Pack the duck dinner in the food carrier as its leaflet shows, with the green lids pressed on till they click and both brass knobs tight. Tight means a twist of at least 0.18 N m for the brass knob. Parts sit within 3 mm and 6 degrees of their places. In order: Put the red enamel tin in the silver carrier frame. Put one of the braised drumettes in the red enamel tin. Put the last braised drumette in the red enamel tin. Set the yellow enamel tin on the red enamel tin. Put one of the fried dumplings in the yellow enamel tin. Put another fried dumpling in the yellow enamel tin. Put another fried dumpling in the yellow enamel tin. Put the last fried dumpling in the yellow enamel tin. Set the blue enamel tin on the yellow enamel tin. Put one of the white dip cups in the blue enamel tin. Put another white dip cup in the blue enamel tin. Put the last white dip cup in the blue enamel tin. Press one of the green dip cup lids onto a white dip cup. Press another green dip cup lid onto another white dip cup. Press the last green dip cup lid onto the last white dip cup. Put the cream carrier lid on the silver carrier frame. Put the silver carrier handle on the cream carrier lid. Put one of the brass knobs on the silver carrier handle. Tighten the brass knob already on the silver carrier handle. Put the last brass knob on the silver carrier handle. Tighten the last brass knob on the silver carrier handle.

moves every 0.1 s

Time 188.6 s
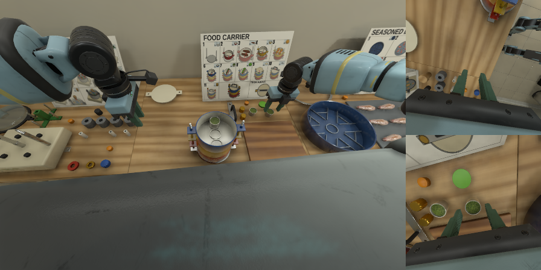C560 R587631361501600500600499507053e618543298 L451592317501600500510500401028e383535278 E494560

R499515500
R499510500
hold
R500502500
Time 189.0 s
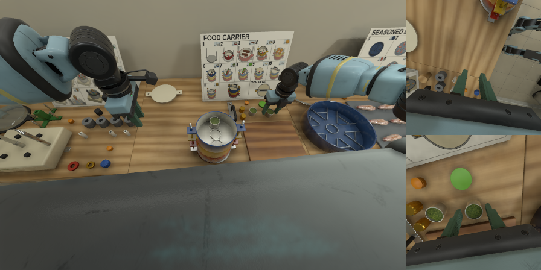C560 R587635361501600500600500507053e616546299 L451592317501600500510500401028e383535278 E494560

hold
hold
R500500500500500500496
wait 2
R500500500500500500496
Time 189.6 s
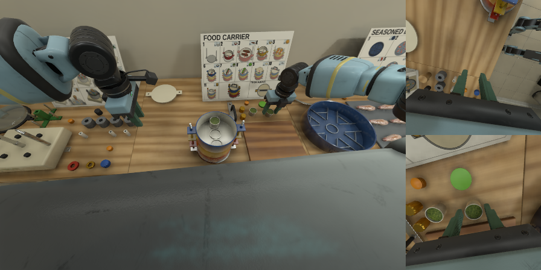C560 R587635361501600500600499507049e616546299 L451592317501600500510500401028e383535278 E494560

hold
R500500500500500500496
hold
R500500500500500500496
